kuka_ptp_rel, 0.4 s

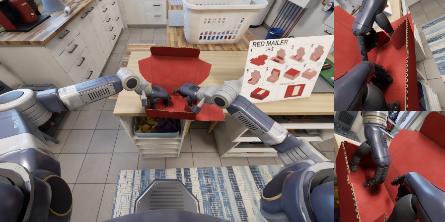R joints 54 56 -84 107 53 -49 6, 513 -73 948, 23 21 -95, 70 64 31, 72, tips 14 -12 123, 15 106 124, 6 44 75, -10 40 67, -21 39 60. L joints 36 80 -95 90 88 -49 -13, 498 31 917, 0 0 -100, -42 91 0, 44, tips 15 -17 124, 21 -76 125, 4 -77 125, -12 -77 121, -28 -79 109. Torso joints 571. Base. Head 0 54. Camera 105 0 1425, 58 0 -81, 0 -100 0

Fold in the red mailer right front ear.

R: PTP_REL {A1 -6.58, A2 -1.01, A3 0.91, A4 3.23, A5 -13.98, A6 -10.46, A7 17.72}
R: GRIP(70.3)
R: SET_thumb({thumb_x 1.3, thumb_y 1.0, thumb_z -0.4})
L: PTP_REL {A1 -0.02, A2 0.06, A3 0.03, A4 0.04, A5 0.00, A6 -0.03, A7 0.08}
L: GRIP(46.8)
